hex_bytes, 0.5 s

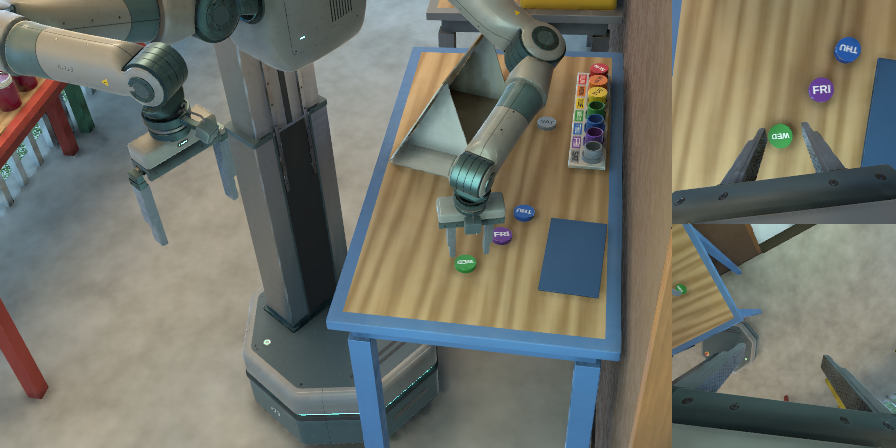R -323 898 1039, 0 100 0, -74 0 -68, 128. L 133 1312 1331, 0 97 24, 100 0 1, 59. Base. Camera 1356, -8 67 74, 99 11 0

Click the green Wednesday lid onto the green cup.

7FE7FA7FD8008008000007C97DA82A8008008008AE800800800
